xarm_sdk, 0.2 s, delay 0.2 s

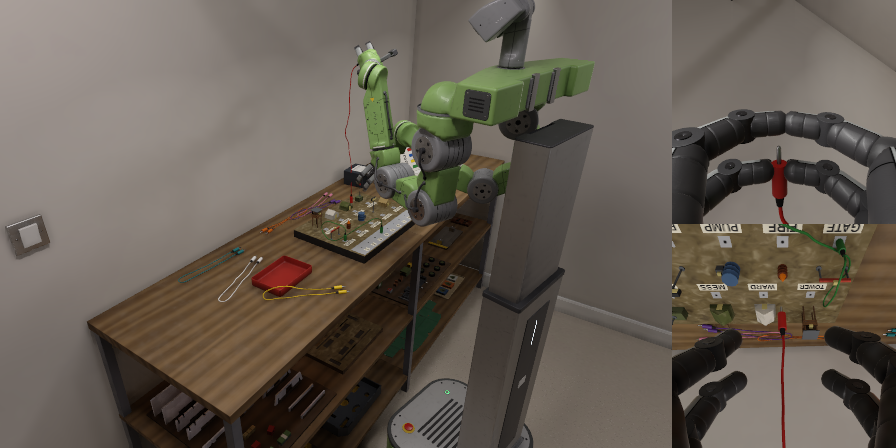R 526 -16 255, 56 12 -82, -20 98 0, 59, tips 18 -38 146, 18 37 146, -18 37 146, -18 -38 146. L 568 -55 683, 71 -70 8, -31 -41 -86, 0, tips 18 6 132, 18 -5 132, -18 -14 129, -18 8 129. Base. Camera -562 1167 921, 65 -61 -47, -69 -73 0
right.set_servo_cartesian([526.5, -15.8, 255.0, 179.9, 35.1, -168.4])
right.set_gripper_position(398)
right.move_thumb(18.4, -37.5, 146.2)
right.move_index(18.4, 37.5, 146.4)
right.move_middle(-18.4, 37.3, 146.2)
right.move_ring(-18.4, -38.0, 146.5)
left.set_servo_cartesian([568.3, -55.0, 682.7, -84.5, -30.2, -137.7])
left.set_gripper_position(0)
left.move_thumb(18.4, 5.8, 131.8)
left.move_index(18.4, -4.7, 132.1)
left.move_middle(-18.4, -14.2, 129.0)
left.move_ring(-18.4, 8.1, 129.3)
base.move(0.0, 0.0, 0.0)

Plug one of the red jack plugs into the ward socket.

right.set_servo_cartesian([526.5, -15.7, 255.0, 180.0, 35.1, -168.4])
right.set_gripper_position(400)
right.move_thumb(18.4, -36.7, 146.8)
right.move_index(18.4, 37.7, 146.2)
right.move_middle(-18.4, 37.6, 146.0)
right.move_ring(-18.4, -38.1, 146.4)
left.set_servo_cartesian([568.3, -54.9, 682.8, -84.5, -30.1, -137.7])
left.move_thumb(18.4, -4.6, 125.1)
left.move_index(18.4, 10.8, 121.5)
left.move_middle(-18.4, -4.5, 124.2)
left.move_ring(-18.4, -1.6, 123.8)
